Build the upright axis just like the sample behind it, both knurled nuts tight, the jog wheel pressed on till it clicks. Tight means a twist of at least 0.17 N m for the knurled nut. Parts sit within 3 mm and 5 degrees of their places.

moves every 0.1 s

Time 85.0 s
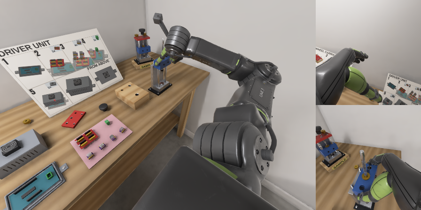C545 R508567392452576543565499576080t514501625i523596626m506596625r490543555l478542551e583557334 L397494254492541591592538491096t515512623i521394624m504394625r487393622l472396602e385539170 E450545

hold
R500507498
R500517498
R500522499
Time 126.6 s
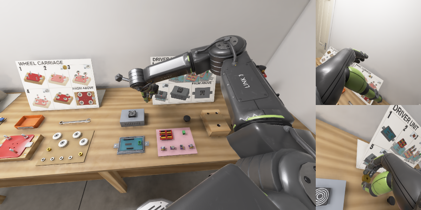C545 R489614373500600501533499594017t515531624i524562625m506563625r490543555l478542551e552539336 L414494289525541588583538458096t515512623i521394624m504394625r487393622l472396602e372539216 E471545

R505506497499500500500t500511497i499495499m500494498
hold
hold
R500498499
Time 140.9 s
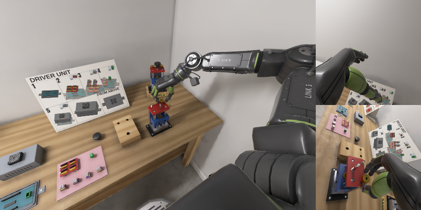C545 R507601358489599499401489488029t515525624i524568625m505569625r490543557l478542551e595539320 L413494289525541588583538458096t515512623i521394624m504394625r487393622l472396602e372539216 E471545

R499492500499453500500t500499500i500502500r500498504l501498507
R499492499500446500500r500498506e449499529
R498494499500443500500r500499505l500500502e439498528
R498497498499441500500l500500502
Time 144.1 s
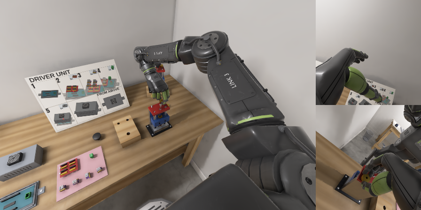C545 R507602358506599490545488411016t516532624i525562626m506563625r491541557l479541552e540536335 L414494289525541588583538458096t515512623i521394624m504394625r487393622l472396602e373538215 E471545

R502500498500559501500
R502500498500560501500
R502500497500560501500r500502499e561506496
R502500497500560501500e570508489
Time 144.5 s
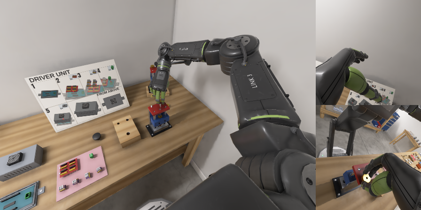C545 R507602358496599489460488409016t516531624i525561625m506562625r490542556l478541551e559538335 L414494289525541588583538458096t515512623i521394624m504394625r487393622l472396602e372539215 E471545

R501500497500560501500
R501500497501561501500e569505474
R500500497501559501500t501521492i497489496m500491496
R500500497501551501500t500507498i499496499m500497499
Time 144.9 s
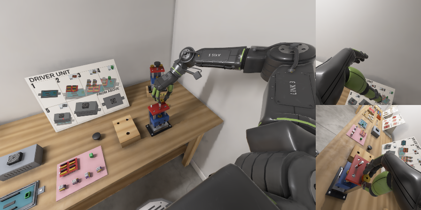C545 R506601358489599496405488472016t515531624i524562625m506562625r490543556l478541551e587539325 L414493289525541588583538458096t515512623i521394624m504394625r487393622l472396602e372538216 E471545

R500500498501543501500t500499500i500501500m500501500
R500500499501537500500t501497500i501503500m500503500
R499498499500512501500t501496500i500505500m500505500e509504494
R499495499500482501500t501495500i499507500m500506500r500498504l500499502e495516508
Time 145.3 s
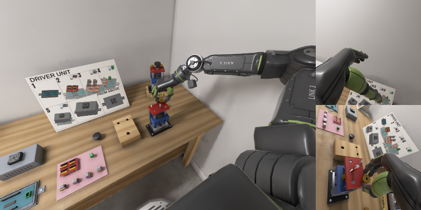C545 R506601358488599500401488503025t516526624i525566626m506567625r490543556l478541551e597539319 L413494289525541588583538458096t515512623i521394624m504394625r487393622l472396602e372539217 E471545

R500494500500464500500t500496500i499505500m500503500r500499503l500498505
R500493499500453500500t500498500i499502500r500498507l500499504
R499492499500446500500m501499500r500500504
R498493499499442500500t500501500i500499500r500500504l501500502
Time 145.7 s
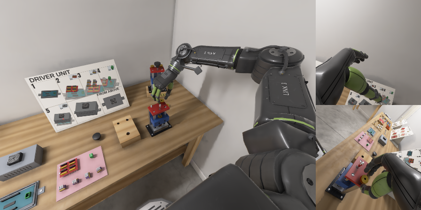C545 R507599358491599493423488438030t515524624i524569626m506569625r490541563l478540556e583543328 L413494289525541588583538458096t515512623i521394624m504394625r487393622l472396602e372539216 E471545

R498496498499442500500r500500502
R498498498500442500500r500500502l500500502e433498519
R499499499500442499500r500500502l500500502
R500498499500443499500
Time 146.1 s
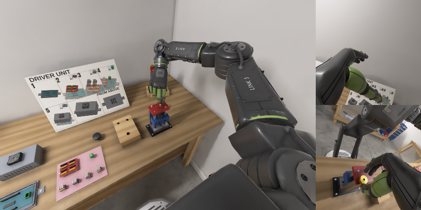C545 R506599358498599488497488401029t516525624i524569626m507568625r490541565l478540558e558542336 L414494289525541588583538458096t515512623i521394624m504394625r487393622l472396602e372538216 E471545

R499499498500446499500r500499501e447487500
R500499498501446498500m500502501l500499501e452473494
R501497499502443498500e462471491
R501498499501442499500
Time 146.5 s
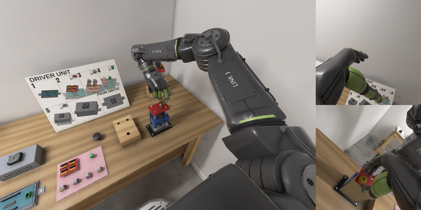C545 R507599357508599491570488430029t516525624i524569626m507569626r490540566l478539560e539534335 L414494289525541588583538458096t515512623i521394624m504394625r487393622l472396602e373538216 E471545

R501498499501442499500
R501500499501443499500l501500500e499479493
R501501499501443500500
R502503499500442500500
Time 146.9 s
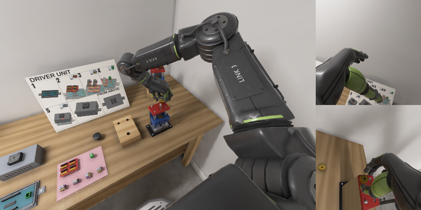C545 R507600358512599501599488507029t516525624i524569626m507569626r490540566l479539560e539526332 L414494289526541588583538458096t515512623i521394624m504394625r487393622l472396602e373539216 E471545

R502504499500442499500t499501501i500497500m500497500
R502504498501454499500t499509501i500494500m500494500
R501504498500468500500t500505500i500494500
R501503499500483500500t500507500i500494500m500494500
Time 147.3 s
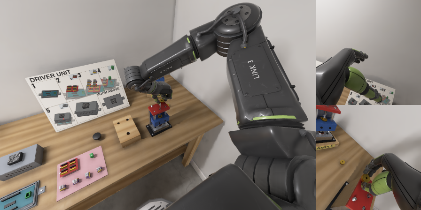C545 R506602357510599508577488563020t515530625i524564626m506565626r490540566l479539560e548522331 L414494289525541588583538458096t515512623i521394624m504394625r487393622l472396602e372539216 E471545

Rt501508497i499496498m500496498
Rt502519494i498491497m499491496r500500497l500500498
Rt503529488i498487495m499487493
Rt503529488i498486495m499486494r500500497l501500497
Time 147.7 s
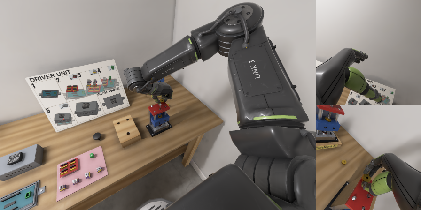C545 R506602357510599508576487564016t515532624i524563625m506563625r490540563l479539558e549522331 L413494289525541588583538458096t515512623i521394624m504394625r487393622l472396602e372539216 E471545

Ri498485495r500500497l501501497
R501499500500507501500i497485495m500486494r500500497
R501499501500530501500r500500497l500500498e480506502
R501500501500550500500r500500497l500500498
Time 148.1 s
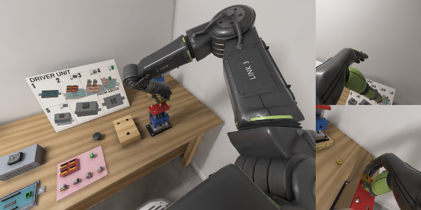C545 R506602358511599505591488540016t514532624i524563625m506563625r490540560l479539554e545523332 L414494289525541588583538458096t515512623i521394624m504394625r487393622l472396602e372539216 E471545

R501500501500558500500
R502500500500560500500r500501498l500501498
R502500500500561500500
R502499499500560501500e495519505
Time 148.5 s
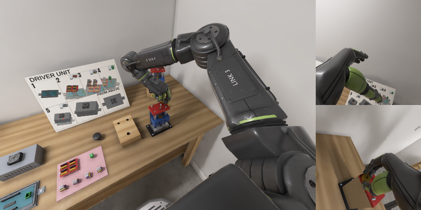C545 R507602358511599495588488454016t515533624i524563625m506563625r490541558l479540552e537532334 L414494289525541588583538458096t515512623i521394624m504394625r487393622l472396602e373538216 E471545

R503499499500559501500r499501498l500501499
R503499498500559501500
R503500498500560501500
R503500498500559501500m499488494r500502499l500501499e537505502
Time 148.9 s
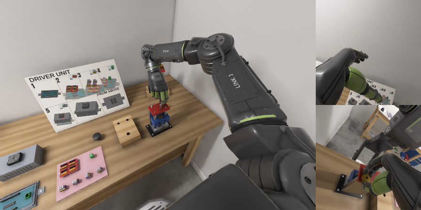C545 R507602358502599489520488403016t515532624i524563625m506562625r490542556l478541551e544538336 L414494289525541588583538458096t515512623i521394624m504394625r487393622l472396602e373538215 E471545

R502500497500559500500
R502500497500561500500t503527489i497486495m500488495e562507495
R501499497500560501500t503528489
R501499497501560502500
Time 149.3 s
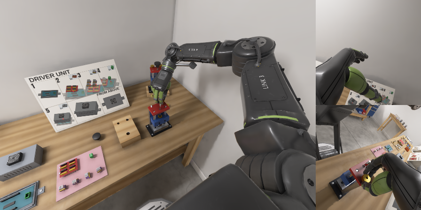C545 R507602358493599491437488423016t515532624i523562625m506562625r490543556l478542551e568539333 L414494289525541588583538458096t515512623i521394624m504394625r487393622l472396602e372538216 E471545

R501500496501560501500e568507474
R500500497501558501500t502519494i499491497m499492497e560508471
R500500497501549501500t501505499i500498499m500498499
R500500498501542501500t501498500i500502500m500501500
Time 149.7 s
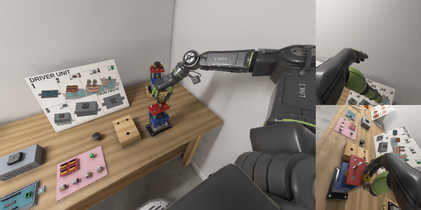C545 R506602358489599499401489490018t514531624i524563625m506564625r490543556l478542551e592540322 L413494289525541588583538458096t515512623i521394624m504394625r487393622l472396602e372539216 E471545

R499500498501533501500t501496500i499504500m500503500
R499497499500505501500t501493500i499506500m500506500r500499501l500500501e506507497
R499494499500477500500i500506500m500506500r500498504l500498504
R500494500500461500500i500502500m500503500l501497504
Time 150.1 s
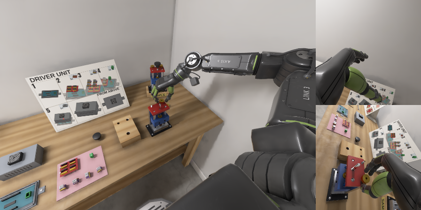C545 R506601358489599499402489487031t515524624i523570625m506570625r490541558l478541553e595541320 L413494289525541588583538458096t515512623i521394624m504394625r487393622l472396602e372539216 E471545

R499492499500452500500t500499500r500499507l500499503
R499492499499445500500t500501500i500499500m500499500r500499505l501498503
R498494499499442500500r500499504l501498503
R498497498499442500500r500500502l501499503
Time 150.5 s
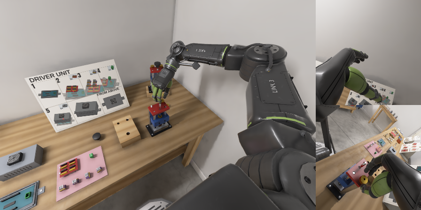C545 R506599358492599491442488420030t515525624i523569625m506569625r490540564l479538557e576542331 L414494289525541588583538458096t515512623i521394624m504394625r487393622l472396602e372539216 E471545

R498499498500442499500r500500502e433501518
R499499498500443499500
R500498498500444499500l500501501e443497506
R500498498500445499500e448484499
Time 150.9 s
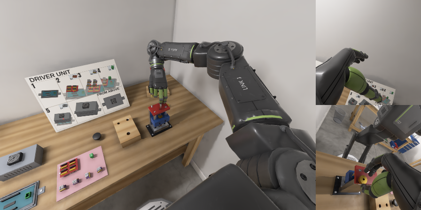C545 R506599358501599488520488403028t515525624i523569625m506567625r490540566l479539559e551542337 L414494289525541588583538458096t515512623i521394624m504394625r487393622l472396602e373538216 E471545

R500499498501444498500l500500501e453473493
R500498498502444498500e465473491
R501498499501442499500
R502498499501442499500
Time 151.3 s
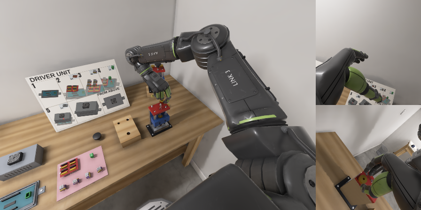C545 R507599358510599493586488450029t515525624i523569625m506569625r490540566l479539559e538532334 L414494289525541588583538458096t515512623i521394624m504394625r487393622l472396602e373538216 E471545

R501500499501442499500
R501502499501442499500e507480494
R502503499500443499500
R502503498500445500500t500505500i500496500m500495500
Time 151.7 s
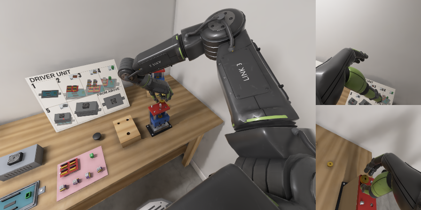C545 R507601358512599504594488532029t515525624i523569625m506569625r490540566l479539559e542524332 L414494289526541588583538458096t515512623i521394624m504394625r487393622l472396602e373539216 E471545

R501505498500456500500
R501505499500471500500t500505500i500495500m500495500
R501503500500486500500t500505500i500495500m500499500
R501500500500495500500t500502500i500501500
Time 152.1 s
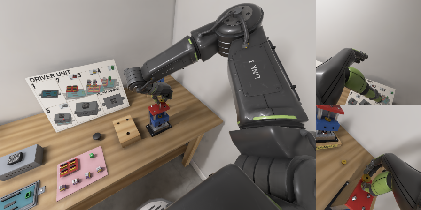C545 R506602358509599508576488564020t515530625i524564626m506565626r490540566l479539559e548522331 L413494289525541588583538458096t515512623i521394624m504394625r487393622l472396602e372539216 E471545

Rt501509497i499496499m500495498r500500499l500500499
Rt502520493i499491497m500490496r500500497l501500498
R501500499500503500500t502525491i498487496m499487495l501501497
R501499500500523500500t502523491m499487495r500500497e483504501
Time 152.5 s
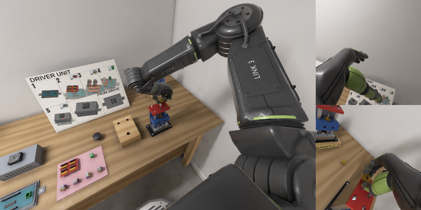C545 R506602358510599507579488560016t515532624i524563625m506563625r490540563l479539557e549522331 L414494289525541588583538458096t515512623i521394624m504394625r487393622l472396602e372539216 E471545

R501499501501546501500t501519494i499490497m500489496r500500497l501500497
R501500501501557500500t502521493i499490497r500500497l500500498
R501499500500559500500t502524491i498489496m500488495r500500497l500500498
R502499500499560501500t504527489i498488496m499486494r500500497l500500498e484521506
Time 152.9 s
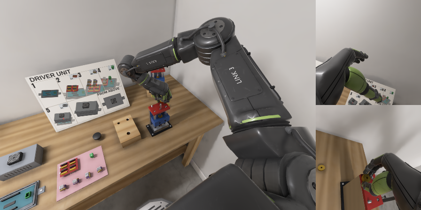C545 R507602358512599498597488481016t515532624i524563625m506563625r490540560l479539554e539529333 L414494289525541588583538458096t515512623i521394624m504394625r487393622l472396602e373538216 E471545

R502500500500559501500t504528488i498487495m499485493l500501498
R502499499500559500500r500501498l500501498
R503499498500559501500i497486495
R503499498500560501500
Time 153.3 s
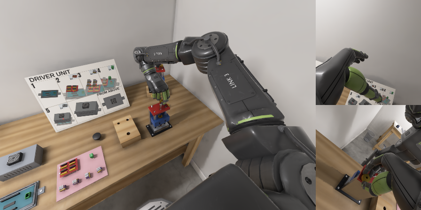C545 R507602358506599490547488412016t516532624i524563625m506562625r490541557l479540552e540537335 L414494289525541588583538458096t515512623i521394624m504394625r487393622l472396602e373538215 E471545

R503499498500559501500m500487494r499501499l500501499e533505503
R502499498500560501500
R502499497500560500500e558504496
R502499497500560500500r500501499e569510490
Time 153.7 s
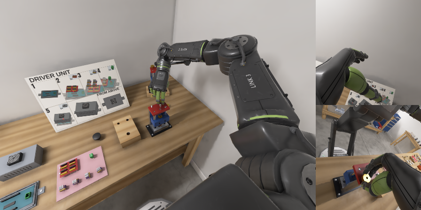C545 R507602358496599489461488409016t515531624i524562625m506562625r490542557l478541551e559538335 L414494289525541588583538458096t515512623i521394624m504394625r487393622l472396602e372538215 E471545

R501499497501560501500
R501500496501560501500
R501500496501560501500t502523492i498490497m500489496r500501500e564506470
R500499497501552501500t501509498i499496499m500496499e549503472
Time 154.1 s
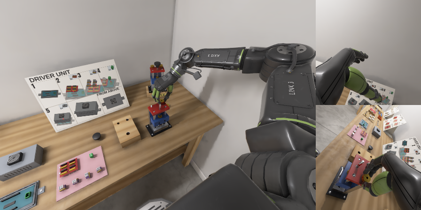C545 R507602358490599496405489471016t514532624i524563625m506563625r490543556l478541551e587540326 L414494289525541588583538458096t515512623i521394624m504394625r487393622l472396602e372539216 E471545

R500500497502543501500t501499500i500501500m500501500r500499500
R499500498502538501500t501497500i500503500m500502499r500499500
R499498498501515501500t501495500i500505500m500504500e510504493
R499495499500484501500t501494500i500506500m500505500r500498502l501498502e495513507
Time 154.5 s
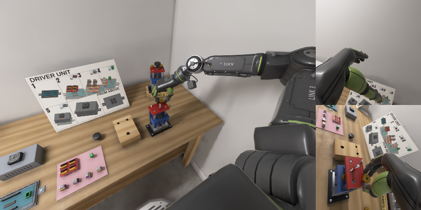C545 R506602358488599501401488505025t515527624i524567625m506566625r490542556l478541551e597540318 L413494289525541588583538458096t515512623i521394624m504394625r487393622l472396602e372539217 E471545

R500494500500464500500i500503500m500504500r500499506l500498505e480513518
R499492499500453500500t500498500l500498505
R498491499499447500500r500500504
R498493499499443500500t500501500r500500502l501500502
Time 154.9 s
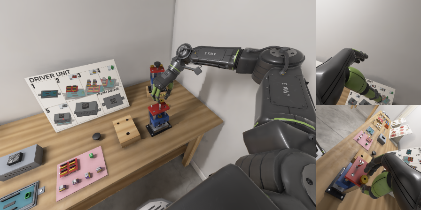C545 R506599358491599493421488440030t515524624i524569625m506569625r490540562l478539556e584543327 L413494289525541588583538458096t515512623i521394624m504394625r487393622l472396602e372539216 E471545

R498497498500441500500r500500502l501500502
R499499498500441500500r500500502e432497520
R499499499500442499500r500500502l500500502
R499497499500443499500r500500502
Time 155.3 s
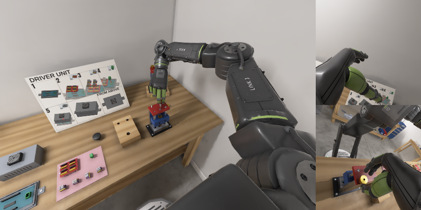C545 R506599358498599488495488401029t515525624i524569625m506569625r490540565l479539559e558543336 L414494289525541588583538458096t515512623i521394624m504394625r487393622l472396602e372539216 E471545

R499498498500446498500e447489500
R500499498501446498500i499500500e452474494
R501498498502444499500e462472492
R501497498501442499500
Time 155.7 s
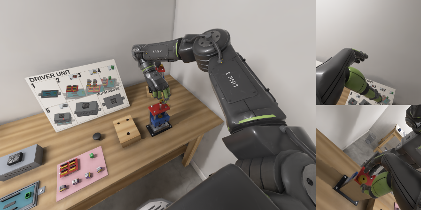C545 R506599357507599491568488428029t515525624i523569625m506569625r490540566l479539559e540535335 L414494289525541588583538458096t515512623i521394624m504394625r487393622l472396602e373538216 E471545

R501499499501442499500
R501500500501442499500e498479493
R502501500501443499500
R502502499501442499500
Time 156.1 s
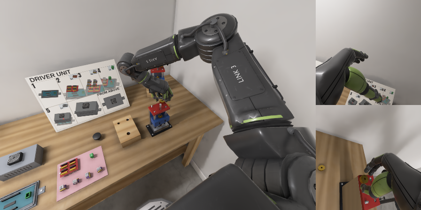C545 R507600358512599501599488505029t515525624i523569625m506569625r490540566l479539559e539527333 L414494289526541588583538458096t515512623i521394624m504394625r487393622l472396602e373539216 E471545

R502504498500443500500m500499500
R501504498500452500500t500507500i500493500m500493500
R501504498500466500500t500508498i500497499m500497499r500500499
R501503499500482500500t500504500i500496500m500496500r500500501
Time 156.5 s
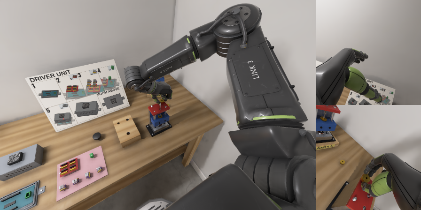C545 R506602357509599508577488562020t515530623i523565625m506565625r490540566l479539559e548522331 L414494289525541588583538458096t515512623i521394624m504394625r487393622l472396602e372539216 E471545

R501502500500493500500t500498500i500501500m500500501r500500501
Rt500509498i499494499m500494499r500500499l500500499
Rt502520494i499490497m500490496r500500497l501500497
Rt501515496i499493498m500493497
